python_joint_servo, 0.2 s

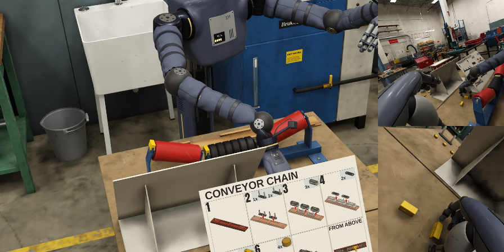R joints 80 31 -95 55 60 -49 51, 745 -282 20, 0 0 -100, 98 -22 0, 30, tips 15 16 124, 15 78 125, 7 43 74, -10 40 66, -22 40 59. L joints 75 29 -30 55 107 -84 -32, 655 161 336, -9 -62 -78, -50 71 -50, 96, tips 15 12 123, 21 -106 124, 4 -106 125, -13 -107 122, -28 -104 102. Torso joints 703. Camera 1650 -1204 1079, -71 47 -53, 58 81 -7
right.servo_j([1.389, 0.548, -1.659, 0.967, 1.040, -0.859, 0.892])
right.gripper.move(0.030)
right.move_thumb(0.015, 0.016, 0.124)
right.move_index(0.015, 0.078, 0.125)
right.move_middle(0.007, 0.043, 0.074)
right.move_ring(-0.010, 0.040, 0.066)
right.move_little(-0.022, 0.040, 0.059)
left.servo_j([1.314, 0.498, -0.524, 0.958, 1.869, -1.462, -0.551])
left.gripper.move(0.096)
left.move_thumb(0.015, 0.012, 0.123)
left.move_index(0.021, -0.106, 0.124)
left.move_middle(0.004, -0.106, 0.125)
left.move_ring(-0.013, -0.107, 0.122)
left.move_little(-0.028, -0.104, 0.102)
torso.move(0.703)

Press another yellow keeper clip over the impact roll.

right.gripper.move(0.025)
right.move_thumb(0.015, 0.021, 0.124)
right.move_index(0.015, 0.073, 0.125)
